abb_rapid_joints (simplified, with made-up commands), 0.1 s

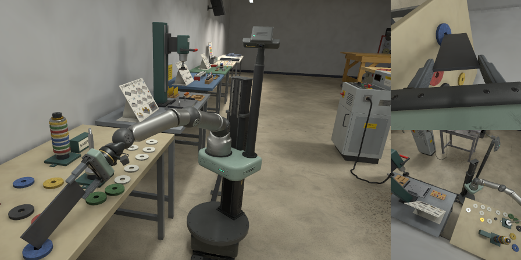R joints -19 63 -24 37 40 23 69, 930 186 133, 85 19 -48, 47 11 87, 76. Torso joints 356. Base. Camera 1186 977 601, -66 -68 -33, -73 69 3
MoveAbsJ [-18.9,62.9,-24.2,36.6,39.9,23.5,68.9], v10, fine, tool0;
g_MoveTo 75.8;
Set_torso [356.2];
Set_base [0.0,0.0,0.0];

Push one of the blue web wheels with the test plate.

MoveAbsJ [-20.0,56.5,-23.6,44.8,39.2,26.2,67.0], v400, fine, tool0;
g_MoveTo 65.3;
